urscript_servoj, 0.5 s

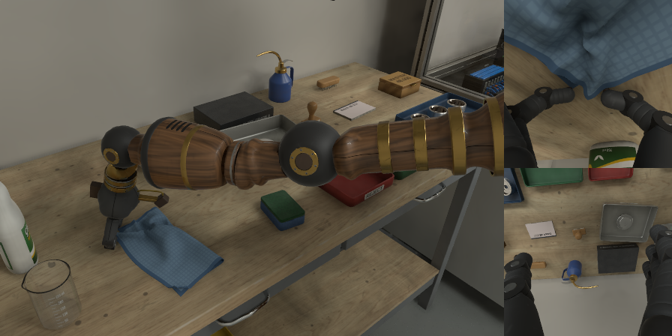R joints 112 -22 3 9 -113 -66, 669 22 1326, 0 0 -100, 0 100 0, 126, tips 0 -75 145, 23 74 147, 0 74 147, -23 74 147. L joints 62 34 19 14 -70 -68, 681 655 904, 21 15 -97, -79 61 -8, 26, tips 0 23 129, 23 -103 129, 0 -21 130, -23 -100 132. Torso joints 788. Camera -29 841 1522, 66 -51 -55, -61 -79 1
servoj([1.9518, -0.3771, 0.0519, 0.1495, -1.9753, -1.1589]) # right
rq_move(0) # right
set_thumb([0.000, -0.075, 0.145]) # right
set_index([0.023, 0.074, 0.147]) # right
set_middle([0.000, 0.074, 0.147]) # right
set_ring([-0.023, 0.074, 0.147]) # right
servoj([1.0762, 0.5881, 0.3385, 0.2508, -1.2280, -1.1943]) # left
rq_move(202) # left
set_thumb([0.000, 0.023, 0.129]) # left
set_index([0.023, -0.103, 0.129]) # left
set_middle([0.000, -0.021, 0.130]) # left
set_ring([-0.023, -0.100, 0.132]) # left
set_torso([0.788])

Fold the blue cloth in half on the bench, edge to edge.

rq_move(232) # left
set_thumb([0.000, 0.016, 0.129]) # left
set_middle([0.000, -0.012, 0.130]) # left
set_ring([-0.023, -0.103, 0.129]) # left
